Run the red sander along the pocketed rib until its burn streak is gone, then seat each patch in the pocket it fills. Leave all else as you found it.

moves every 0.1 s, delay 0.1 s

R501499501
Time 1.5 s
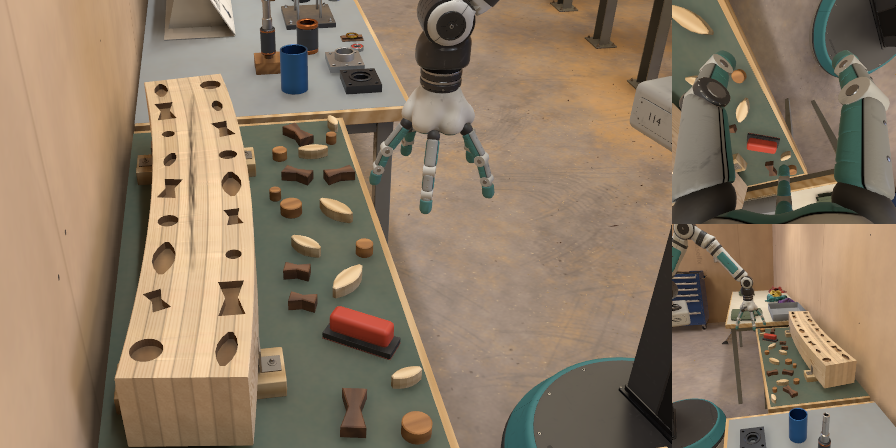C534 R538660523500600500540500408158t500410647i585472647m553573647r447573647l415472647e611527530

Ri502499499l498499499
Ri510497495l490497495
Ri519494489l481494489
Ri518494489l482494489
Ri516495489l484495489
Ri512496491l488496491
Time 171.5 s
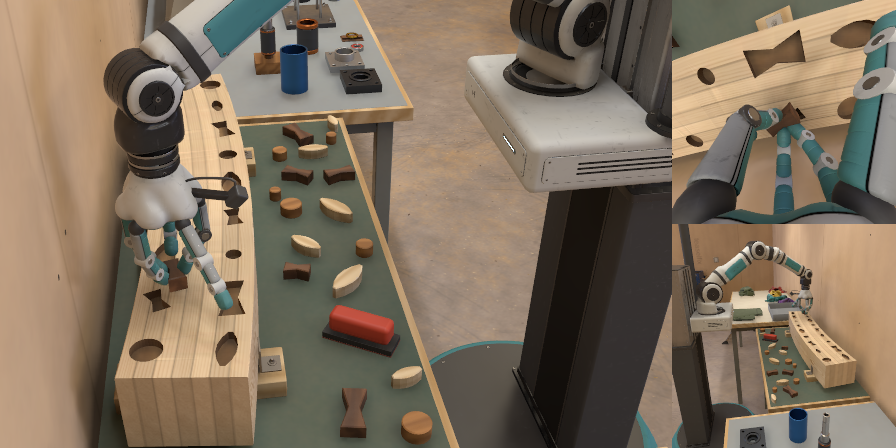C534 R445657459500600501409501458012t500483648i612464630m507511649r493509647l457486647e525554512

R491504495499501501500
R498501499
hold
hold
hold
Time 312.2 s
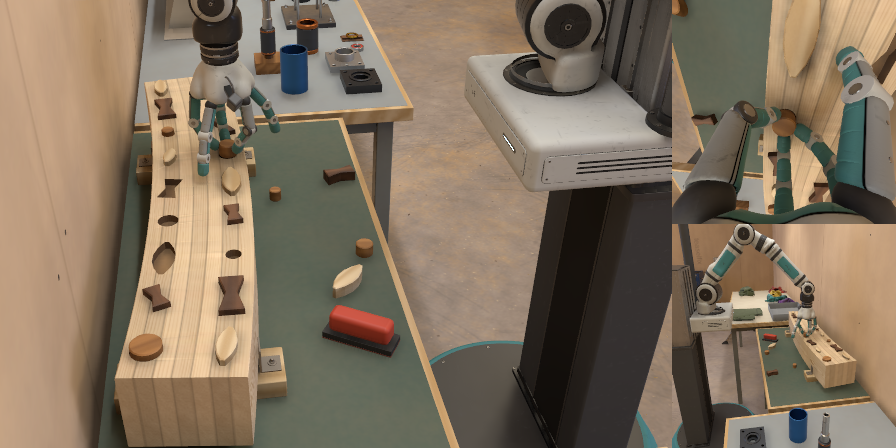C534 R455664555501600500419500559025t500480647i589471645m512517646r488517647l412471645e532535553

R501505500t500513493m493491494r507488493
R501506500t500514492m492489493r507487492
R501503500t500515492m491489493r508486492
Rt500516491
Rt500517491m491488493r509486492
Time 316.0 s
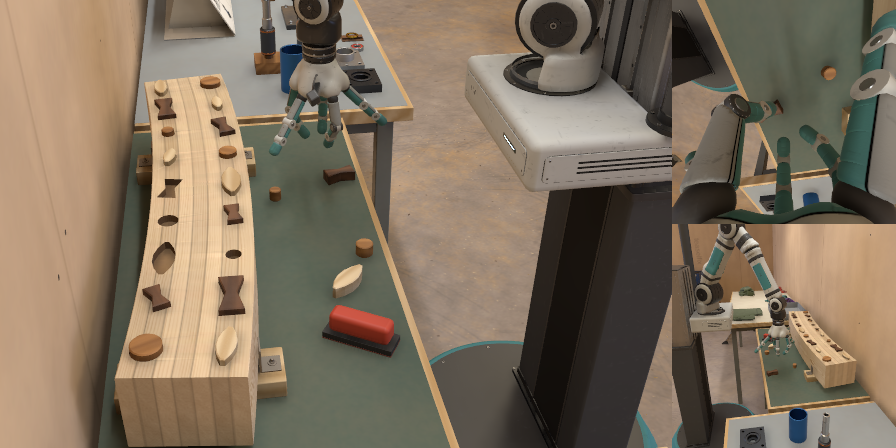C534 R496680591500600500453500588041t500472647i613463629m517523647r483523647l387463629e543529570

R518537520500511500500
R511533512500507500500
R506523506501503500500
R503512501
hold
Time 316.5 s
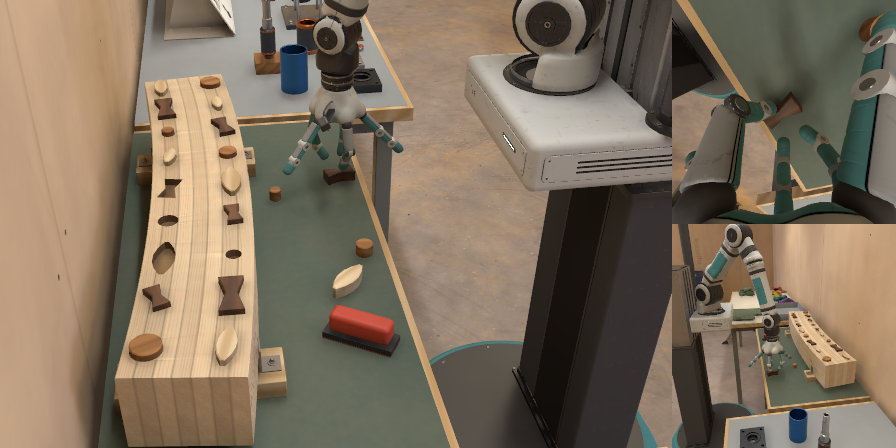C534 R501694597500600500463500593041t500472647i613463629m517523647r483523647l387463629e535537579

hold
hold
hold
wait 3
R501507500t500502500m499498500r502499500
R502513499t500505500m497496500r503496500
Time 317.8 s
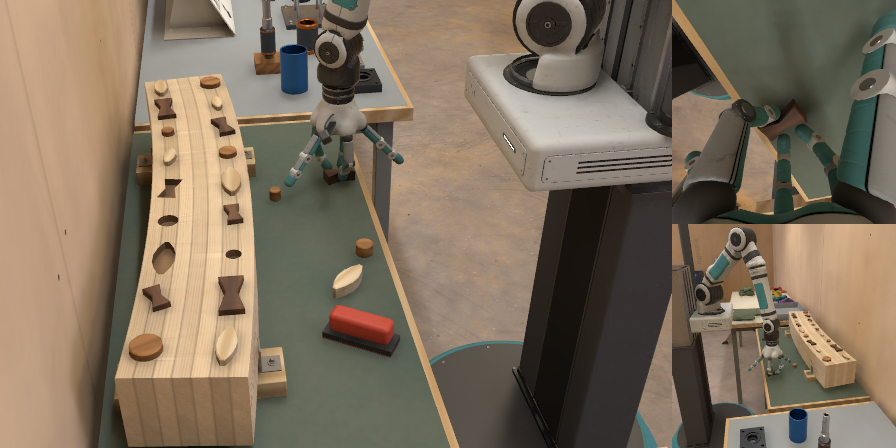C534 R501700597500600500463500593026t500480647i613463629m513517647r487517647l387463629e531541581

Rt500505500m497496500r503496500
Rt500505500m497496500r504496500
Rt500501500m497495500r504495500
Rt500504498m498497498r502497498
Rt500511494i498501502m495492495r504493495l502501502
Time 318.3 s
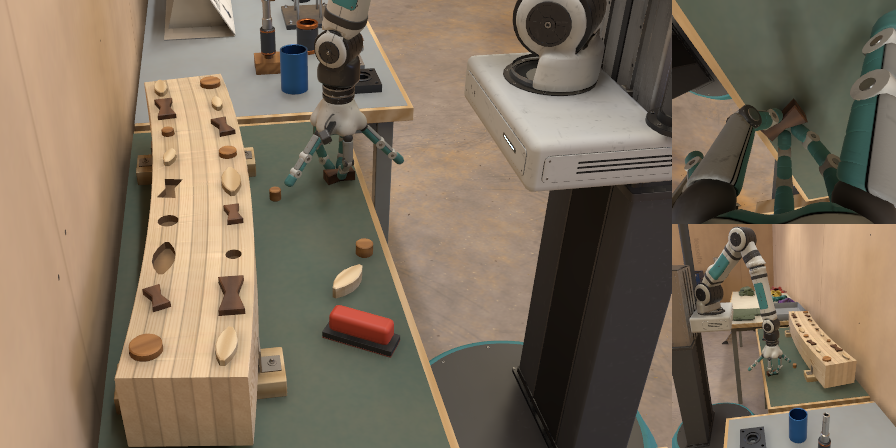C534 R501700597500600500463500593017t500483648i613463629m509514648r491513648l387463629e531541581

Rt500517490i494502505m493489492r506489492l505502505
R501498500t500518489i492503507m494488492r506488492l507502506
R500493499t500518489i492503507m495487493r505487493l507502506
R499486498i495502504l506502505
R495475493500497500500i497501502m496487493l506502505
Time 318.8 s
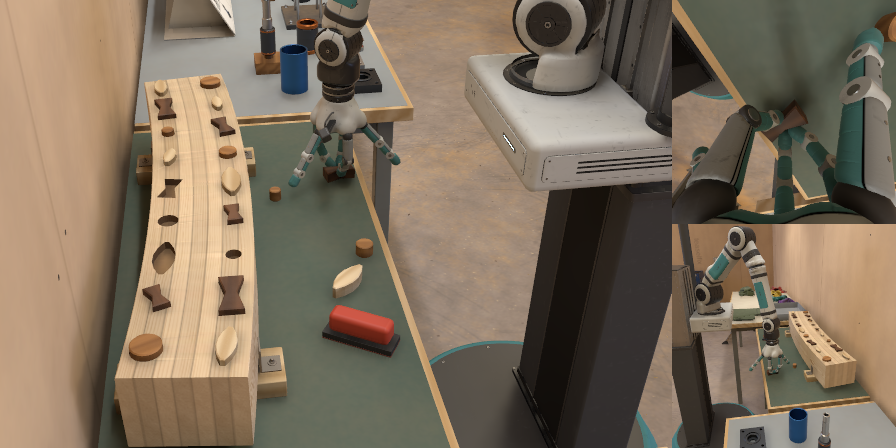C534 R501697596500600500463500593013t500485646i602467638m507513646r493512646l395466636e533539579

R489465487500493500500r504487493
R483461480500488500500
R479461475500485500500i497501502m497487493l502501501
R476463471499483500500
R474466470499483500500
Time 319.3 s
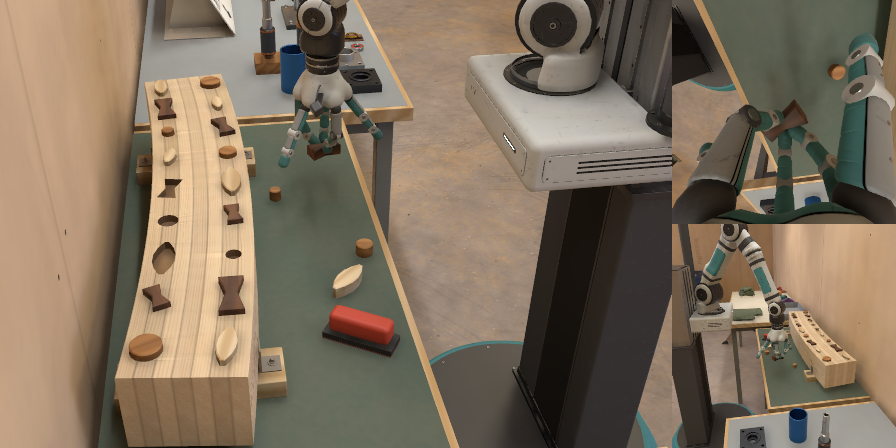C534 R491677585500600501443499582013t500485646i598468641m507512646r493512646l401468640e543529567

R472468469500483500500i498500501m498487493r503487493l504501502
R471470468500483500500m498486493l505502503
R470472467499483500500r502486493l506502503
R469475467499483500500i498501501l505502503
R467479466499483500500
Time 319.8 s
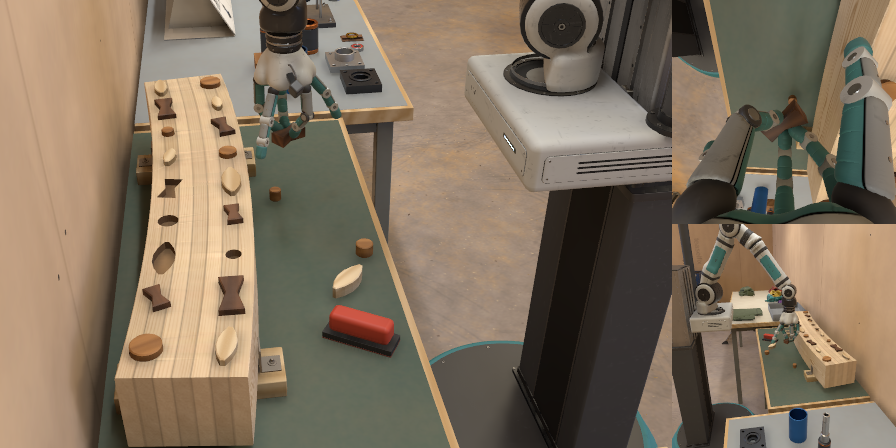C534 R475662568500600501420500560012t500485646i596469642m507512646r493512646l406470643e546526557

R466483465499483500500i498501501m499486493l504501502
R465487464499483500500i498501501r501486493
R464490464500483500500
R464494465500484500500i498501501
R463497465499484500500
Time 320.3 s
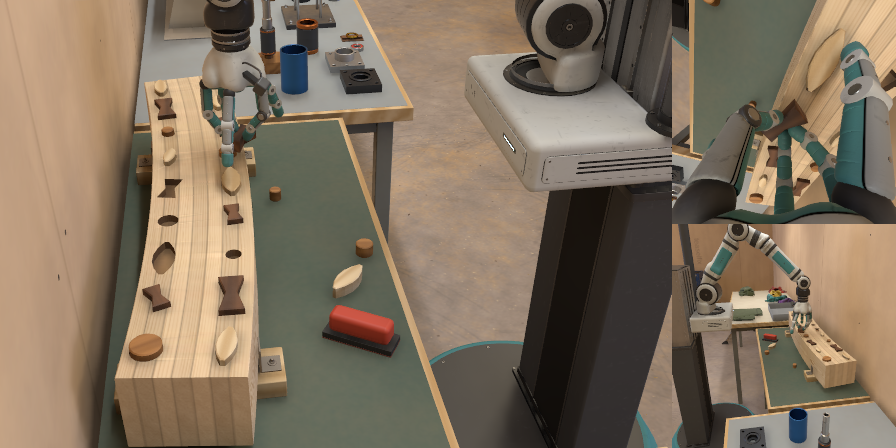C534 R456656548501600501405500532012t500485646i593470644m507512646r493511646l410471645e536531550

R462500465499483501500
R463502465499483501500i498500501m500486493r500486493l501500500
R466504468499487501500
R470506472500491500500
R479507481500495500500m501486494
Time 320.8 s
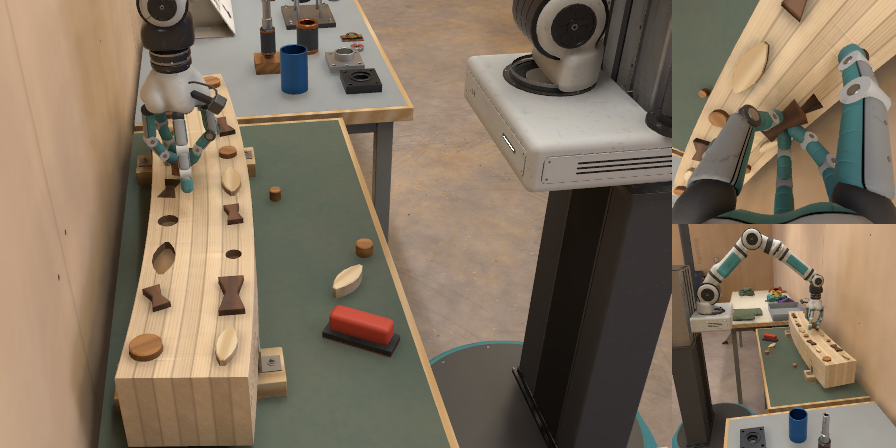C534 R437658530501600501400501507012t500485647i591470645m507512645r493511645l411471645e523543543

R489507490
R496504497
Rm502486494r499486494
R501499501499500501500
hold
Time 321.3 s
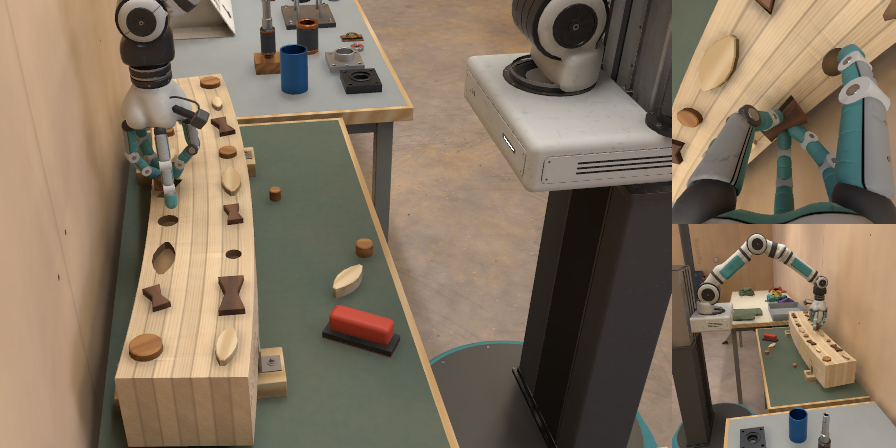C534 R433660527501600500400501505013t500485647i591470645m508512645r493511646l411471645e520546541

hold
Rt500519488r498486494
hold
R501498502
Rm503486494r497486494
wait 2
R501501502500499500500
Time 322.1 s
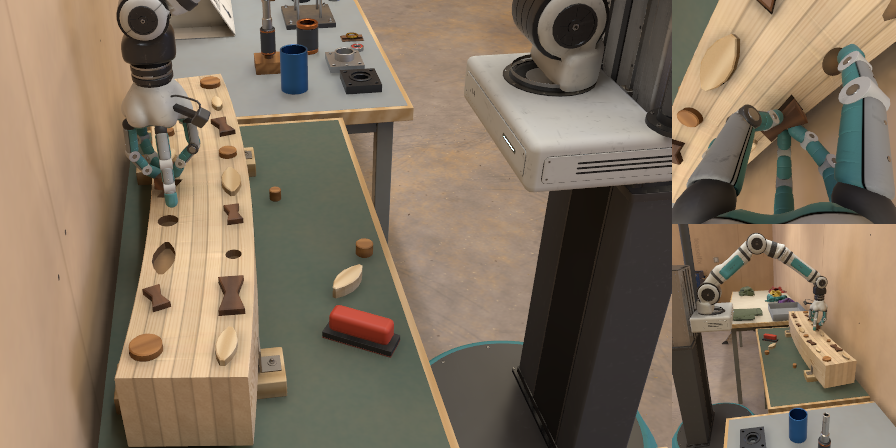C534 R433660527500600500400500505013t500485647i591470645m508512645r492511646l411471645e520546541

R501503502
R501504503500498500500m504486495r496486495
R501504502
R502504501
R502504501
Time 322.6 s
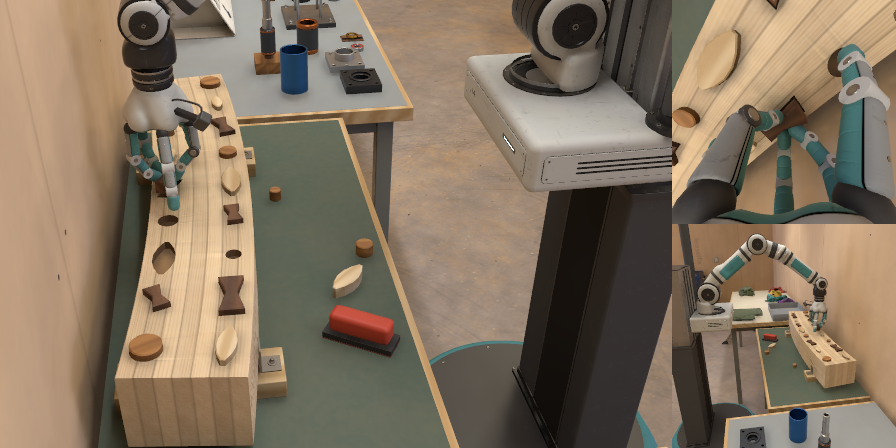C534 R434662528500600500400500503013t500485647i591470645m508512646r492511646l411471645e520546542

R501505501
R501505501m505485495
R501504501
R501505501
R501506502
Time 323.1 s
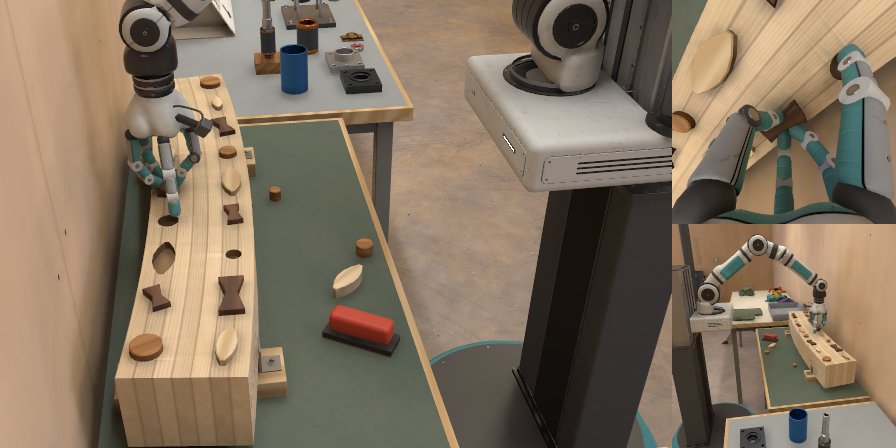C534 R434665528500600500400500503013t500485647i591470645m508512646r492511646l411471645e519547541

R501504502
hold
hold
Rt500511494m501492497r498493497
R501499501t500501500m500499500r500499500
Rt500499500m501500500r499500500
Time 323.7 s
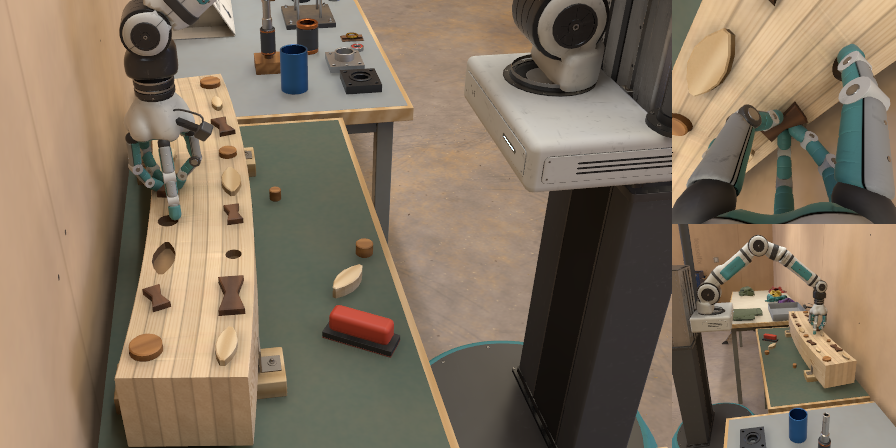C534 R433666528500600500400500503015t500484647i591470645m507513647r492513646l411471645e518548541

Rm501500500r499500500
Rt500499500m502500500r499500500
Rt500499500m502501500r498501500
Rt500495500m504503500r496503500
R501497501t500490499i511497494m508507499r493507499l489496494
R501488501t500488500i513496492m509509500r492508500l487496492
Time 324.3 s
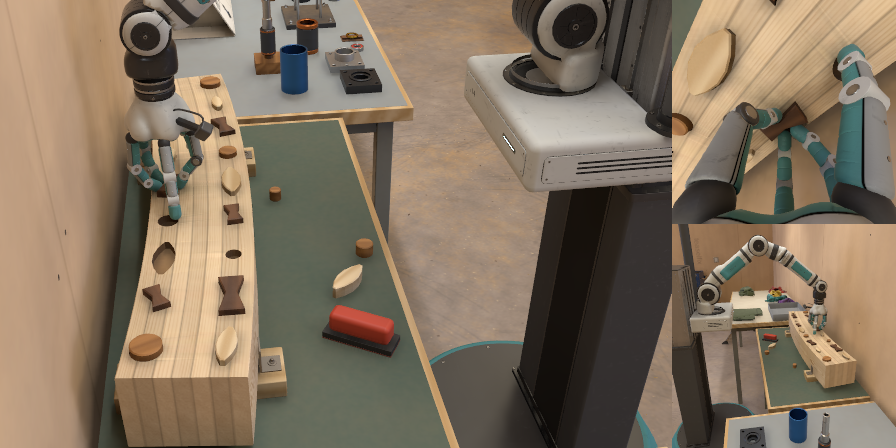C534 R434665528501600500400501503024t500479647i593470644m511516646r489516646l409470644e518548541

R503480502t500493500i512496492m505506500r495506500l487496492
R512485507t500499501i511496491r498503501l488496492
R520496512t500502500i511496490l491497494
R515506509m499500500l492498494
R506511504i506498494l495498495
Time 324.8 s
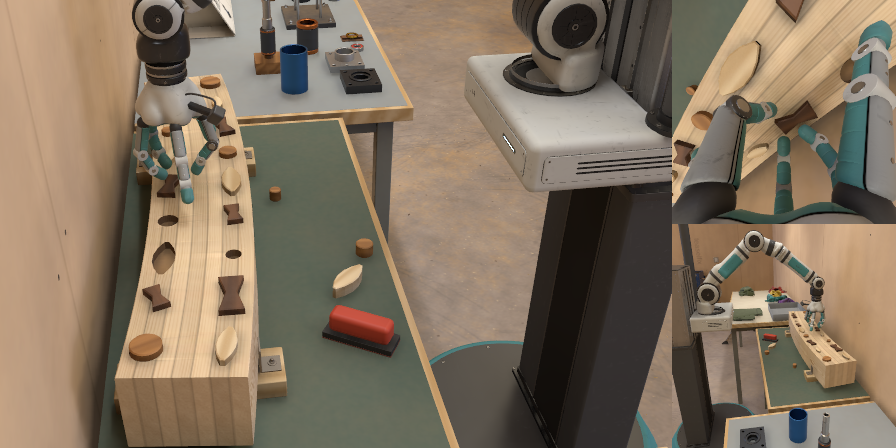C534 R439661531500600500400500503038t500474647i608464633m516522646r484522647l391465633e523542543

R501509501i502500498
R501502501
R502495501i505499496m500500501
R503490501
R509488506l499500500
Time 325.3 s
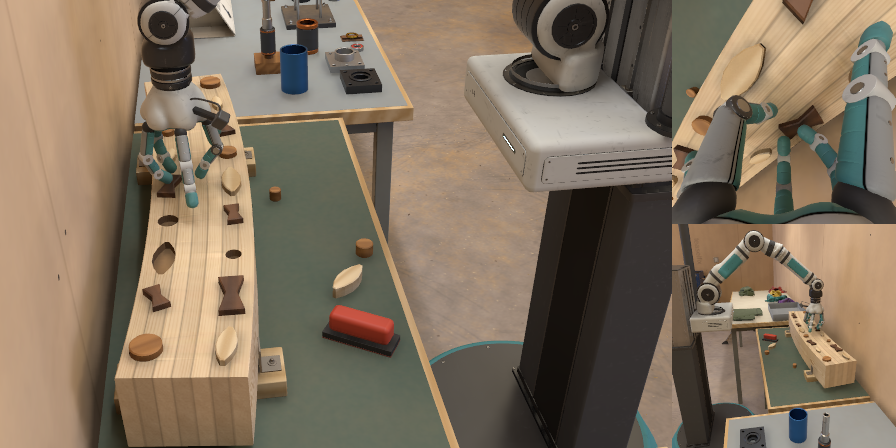C534 R440662531500600500400500503037t500474647i609465633m515522647r484521647l388463629e524542543

R518489513500499500500
R529492521500498500500
R538496527500497500500i502499498
R543500530500497500500
R544502532500497500500
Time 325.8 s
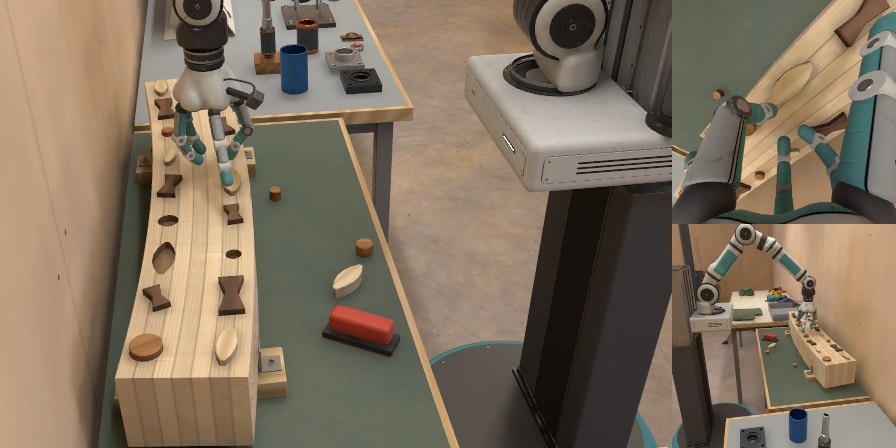C534 R456659542500600500400500499037t500474647i612464630m515522647r484521647l387463629e535532548

R542505533500496500500
R540507535500496499500
R535511538501496499500
R528516541501496500500
R515523542500497500500
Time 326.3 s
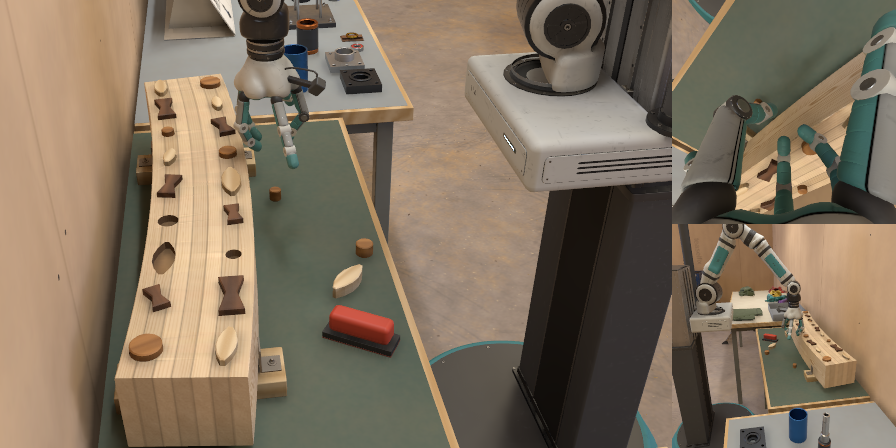C534 R474663559500600500400500492037t500474647i613463629m515521647r484521647l387463629e544527554

R504530541500497499500
R496537534501496499500
R493543526501496500500
R493544516
R495541509500498501500
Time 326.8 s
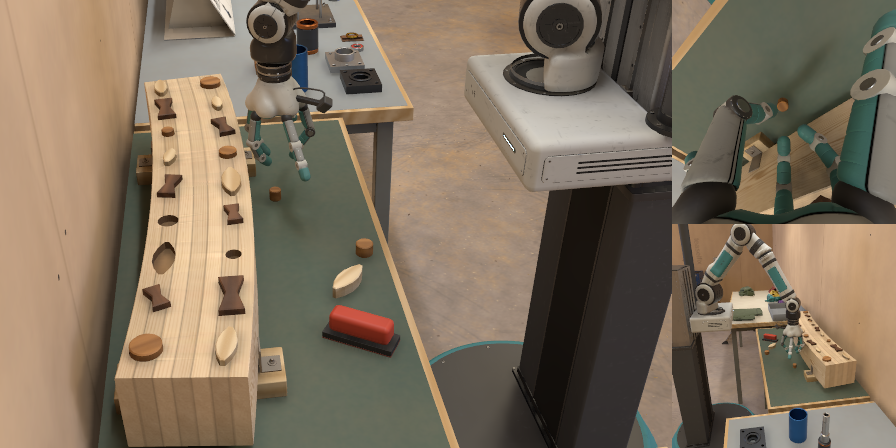C534 R473685578501600500401501486037t500474647i613463629m515521647r484521647l387463629e529538565

R496530503
R498519501
R500508500
hold
R500499500
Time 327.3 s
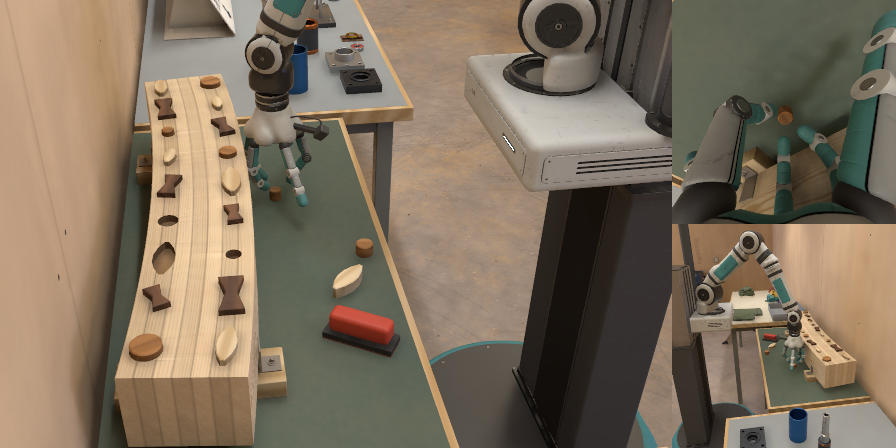C534 R472694579500600500401500484037t500474647i613463629m515521647r484521647l387463629e523544567

hold
hold
hold
R501499499
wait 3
R502509500t500503500m498497500r502497500
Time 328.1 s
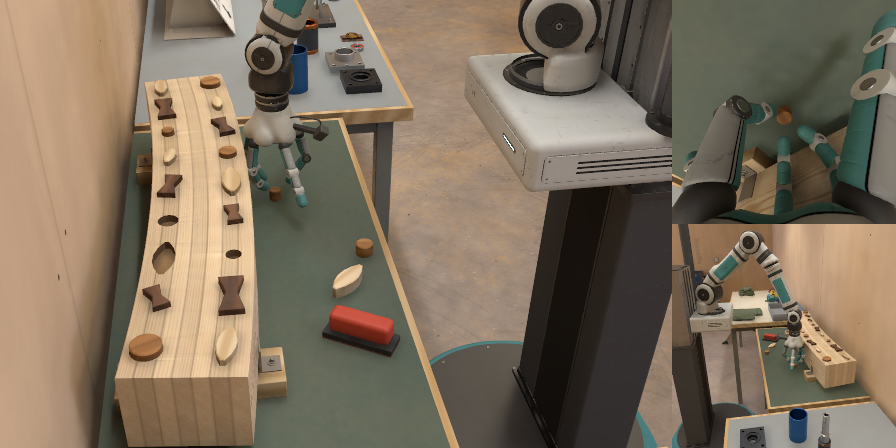C534 R472694578500600500401500484037t500474647i613463629m515521647r484521647l387463629e523544567

R503517501t500505500m497495500r503496500
R503514501m497495500r503496500
R501505501t500505500m497495500r503496500
Rt500505500m496495500r503496500
Rt500505500m496495500r503496500
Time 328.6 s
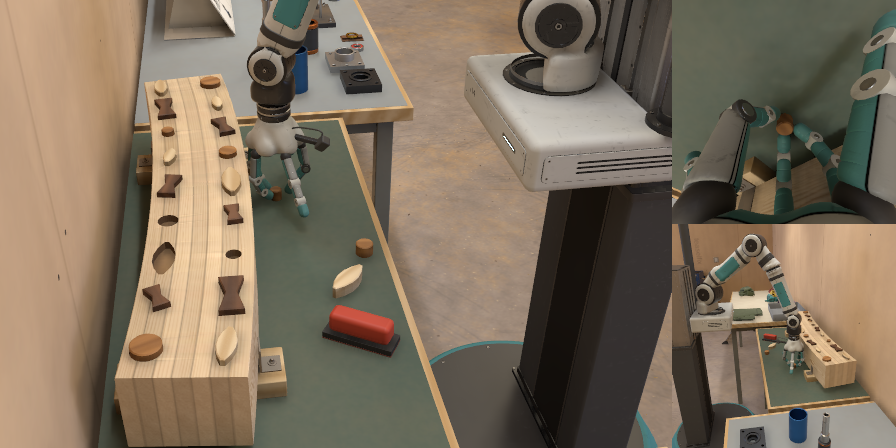C534 R473700579500600500401500484023t500481647i613463629m511515647r488516647l387463629e520547567

Rt500505500m496495499r504495499
Rt500501500m499499499r502497500
Rt500506496i499500501m496494496r504495496l501501501
R501499500t500513492i496501504m492490493r507491493l504501504
R502494499t500515491i493502507m491488492r508489492l506502505
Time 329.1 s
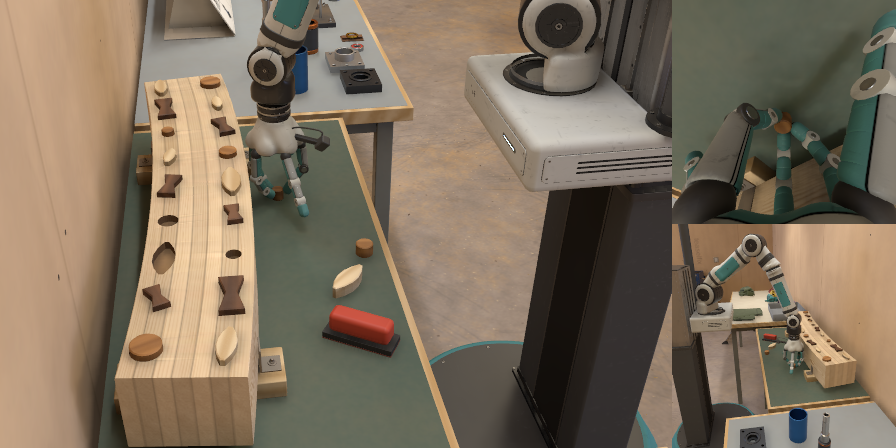C534 R473700579500600500401500484017t500483646i612463630m510513647r490514646l388464630e520547567

R503485498t500512494i493503506m493491494r506492495l506502505
R504473495t500511494i493503506l506502505
R506464489i494502505l506502505
R506460478l506502505
R507461468t500513493i498500501m492490493r508491494l506502504
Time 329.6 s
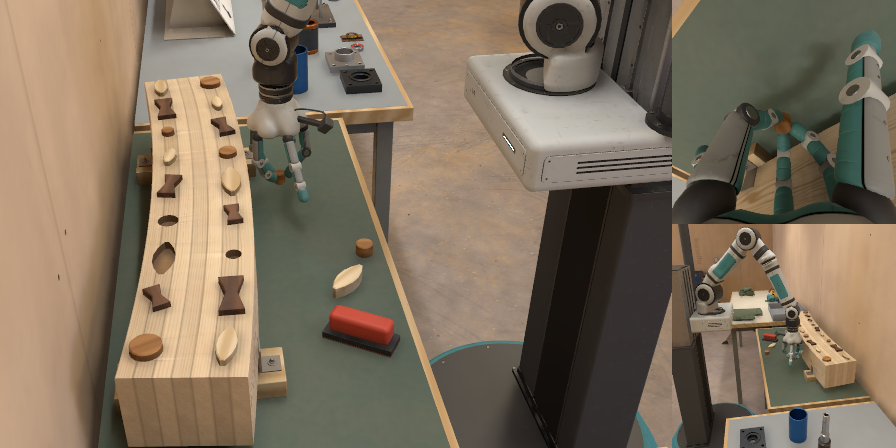C534 R475685573500600500401500485017t500484646i601467639m509513647r490514646l397467638e529537563

R506467460t500515491m491488492r508489493
R505474455t500516490m491487491r509488492
R503479452i497501502l504501502
R502482451i496502502l505502503
R501483451t500515491l506502503
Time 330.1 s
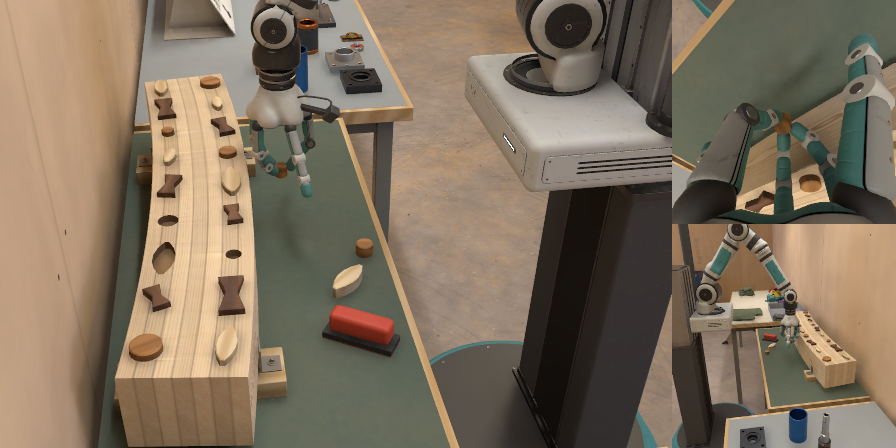C534 R477672549500600501401500485016t500484646i598468641m509512647r490514646l404469642e540529551

R500484451i497501502
R497484450i495501502r510488492l504501502
R494485450l503501502
R492485451
R491485451i497501501
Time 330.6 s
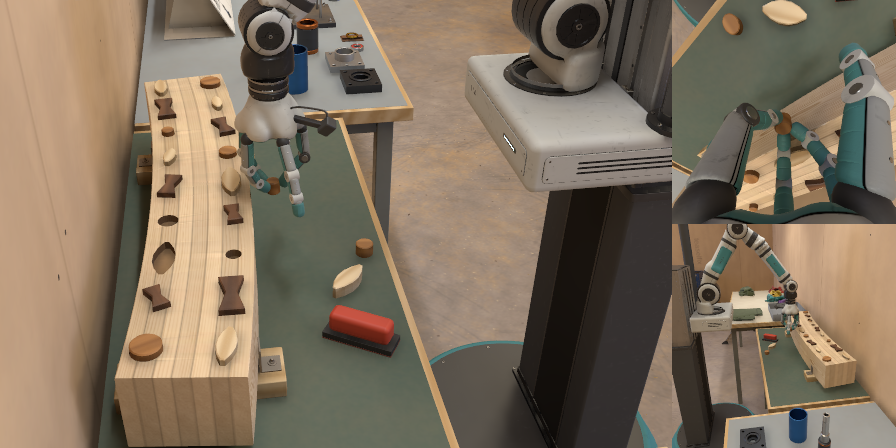C534 R474663522500600501401500485016t500484646i591470644m509512647r490514646l410471645e543528540

R490485452
R488486452
R487488451
R487490452l499500499
R487495455
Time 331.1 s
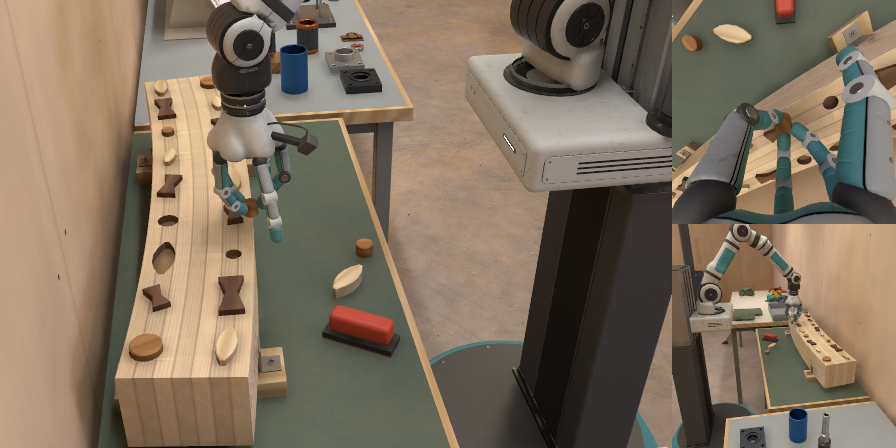C534 R468657495500600501401500485016t500484646i589471645m509512647r490514646l410471645e540532530

R489501461
R493507475m490487491l501500500
R497509489
R500506498
hold
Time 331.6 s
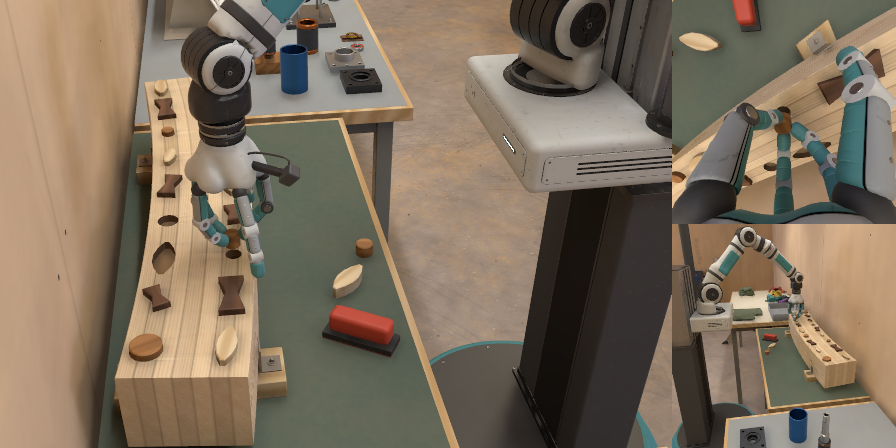C534 R464660483500600500401500485016t500484646i589471645m509512647r490514646l411471645e536537524

hold
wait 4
R500499502
hold
hold
hold
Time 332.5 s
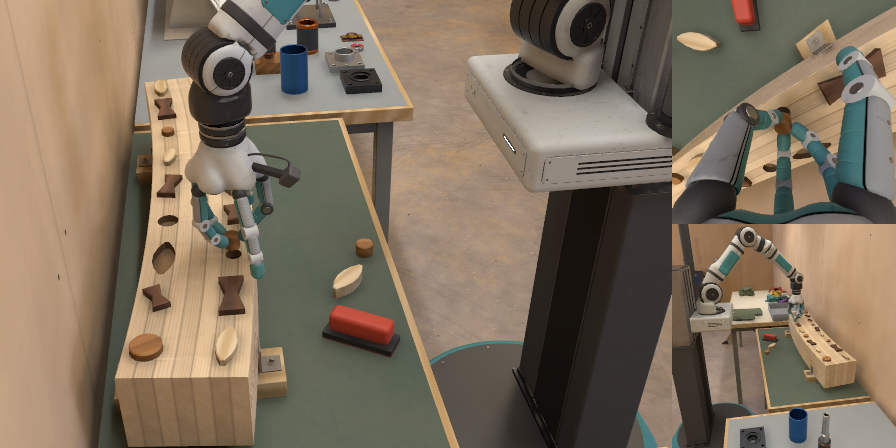C534 R464660483500600500401500484016t500484646i589471645m509512647r490514646l411471645e536537524

R502500501
R502502502
R502504502
R501504502
R501504501
R501504501
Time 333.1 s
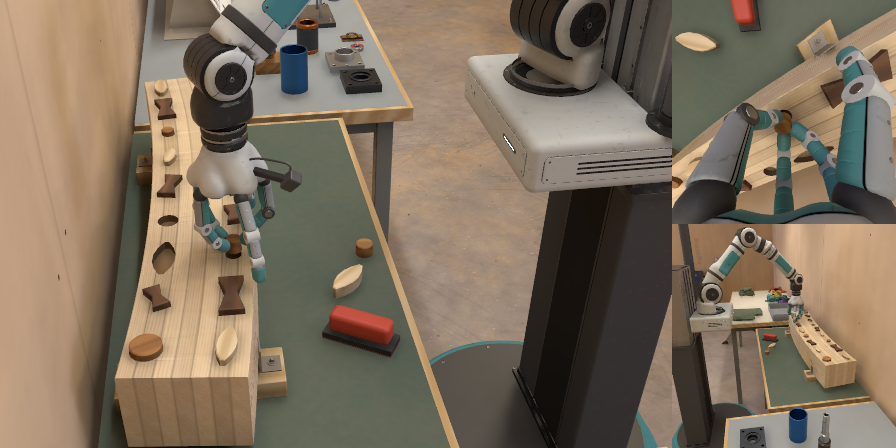C534 R464662483500600500401500484016t500484646i589471645m509512647r490514646l411471645e535538524

R501504501
R501504501
R501504501
R501505501
R501506502
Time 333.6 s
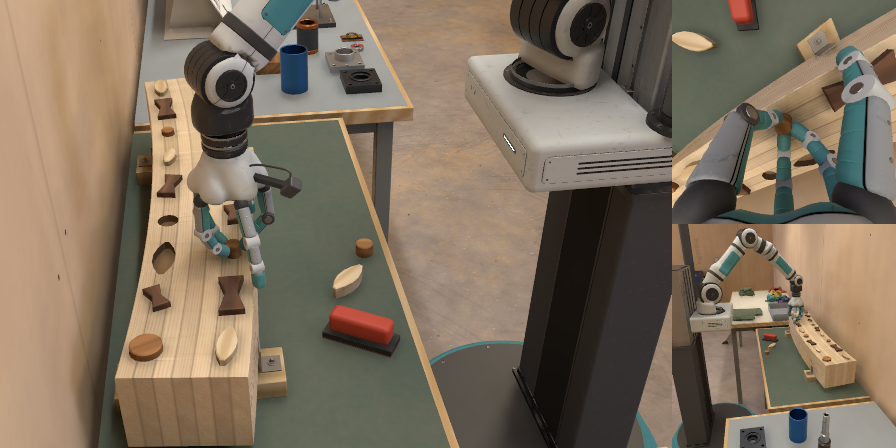C534 R464665483500600500401500484016t500484645i589471645m509513647r490514646l411471645e534539523

R501504502
hold
hold
R502500501t500508496m494493496r506493496
Rt500501500m499499500r501499500
Rt500499500m501500500r500501500
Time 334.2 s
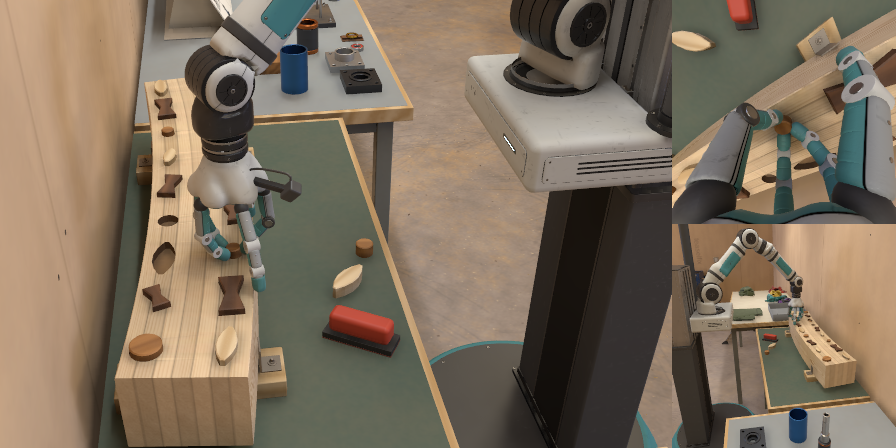C534 R464666483500600500401500484017t500484646i589471645m509513647r490514647l411471645e534539523

R501499501m501501500r500501500
Rt500500499r499501499
Rt500499499m501501499
Rt500496499i502500499m503504499r497504499l498499499
R501497502t500490500i511497494m507509500r495507500l488496494
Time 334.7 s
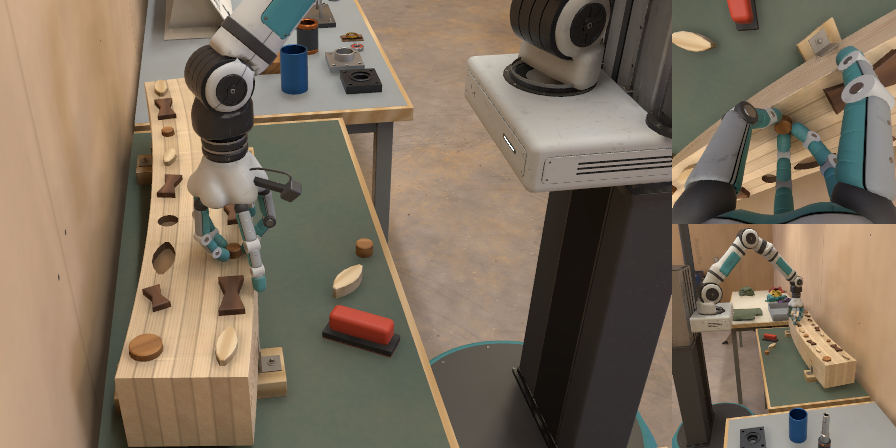C534 R464666483500600500401500484021t500481646i589471645m511514646r488515646l411471645e534539523

R501488502t500490501i513496492m507510501r495508501l487496492
R502480503i516495490m505507501r496506501l487496492
R510485510i513496491m502503500l488496491
R517496517i510497493l489496491
R514506514i506498495l492498493
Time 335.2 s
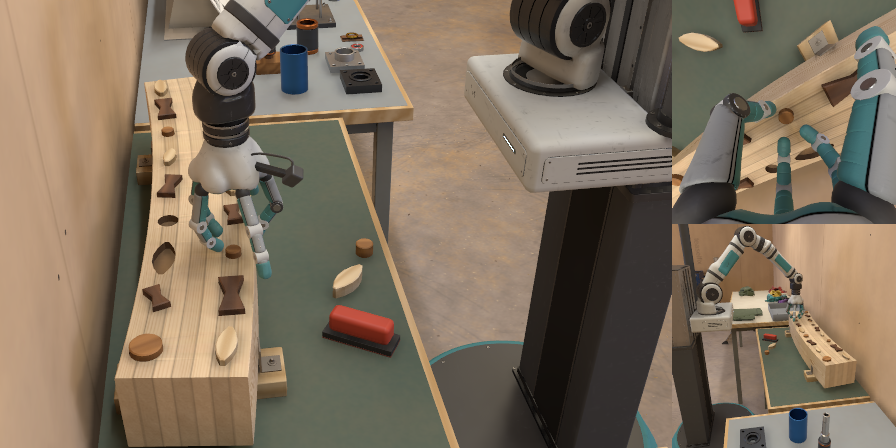C534 R467660486500600500401500484042t500471646i608465634m517523647r483524647l394465635e538535526

R506511506l495499496
R501508501i502499498
R500501501
R501495502
R502490503m501502501
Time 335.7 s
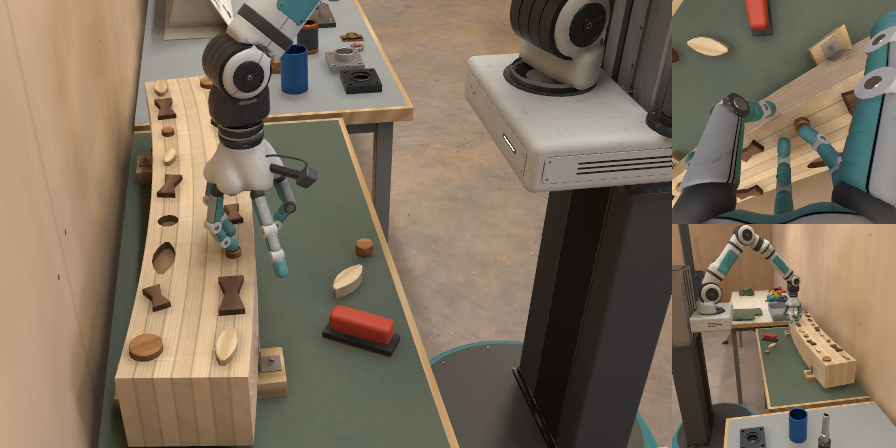C534 R469663488500600500401500484042t500471646i613463629m517523646r483524647l387464629e538535526

R508489508m500501501
R516492515
R525500525
R533507533
R537512537
